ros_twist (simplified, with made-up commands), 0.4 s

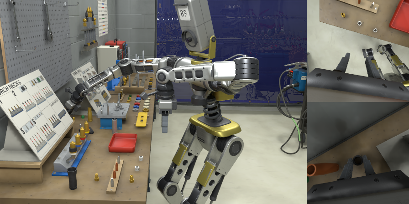R 593 -555 19, 39 -42 -82, -74 -67 0, 30. L 375 223 183, 0 0 -100, -46 -89 0, 47. Base. Camera 940 1171 618, -46 -84 -29, -88 47 1

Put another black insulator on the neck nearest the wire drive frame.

right_twist: {linear: {x: -0.001, y: 0.004, z: 0.012}, angular: {x: 0.00, y: 0.00, z: 0.00}}
right_gripper: {position: 0.019}
left_twist: {linear: {x: 0.000, y: 0.000, z: 0.000}, angular: {x: 0.00, y: 0.00, z: 0.00}}
left_gripper: {position: 0.047}
cmd_vel: {linear: {x: 0.000, y: 0.000}, angular: {z: 0.000}}
